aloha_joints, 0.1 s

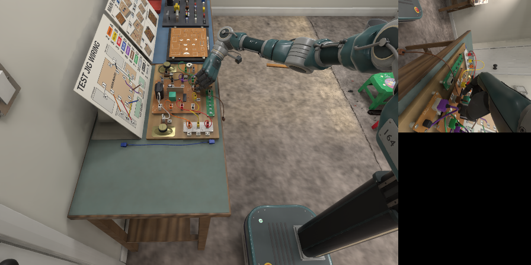R joints 9 48 16 46 -80 86 24, 458 -527 835, 69 6 -72, -3 100 6, 12, tips 15 27 124, 15 66 125, 7 43 73, -10 41 65, -21 39 59. Torso joints 776. Base. Camera 482 216 1550, -3 -57 -82, -100 2 1
[0.155, 0.844, 0.286, 0.803, -1.389, 1.495, 0.416, 0.12, 0.015, 0.027, 0.124, 0.015, 0.066, 0.125, 0.007, 0.043, 0.073, -0.010, 0.041, 0.065, -0.021, 0.039, 0.059, 0.776, 0.000, 0.000, 0.000]

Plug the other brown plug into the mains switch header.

[0.051, 0.861, 0.346, 0.917, -1.351, 1.497, 0.456, 0.14, 0.015, 0.027, 0.124, 0.015, 0.067, 0.125, 0.007, 0.043, 0.074, -0.010, 0.041, 0.066, -0.021, 0.039, 0.059, 0.776, 0.000, 0.000, 0.000]
